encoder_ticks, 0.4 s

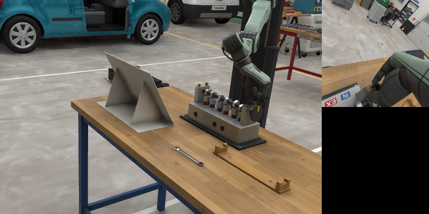R joints 10 57 47 38 -104 -85, 762 6 1045, 0 0 -100, 9 100 0, 8, tips 19 37 149, 21 75 151, 8 52 89, -14 48 80. Torso joints 703. Base. Camera 2314 -58 1549, -92 -20 -35, -23 97 7
2157,2694,2588,2480,863,1083,8,19,37,149,21,75,151,8,52,89,-14,48,80,703,0,0,2048

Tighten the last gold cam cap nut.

2153,2735,2504,2475,854,998,8,19,37,149,21,75,151,8,52,89,-14,48,80,703,0,0,2048
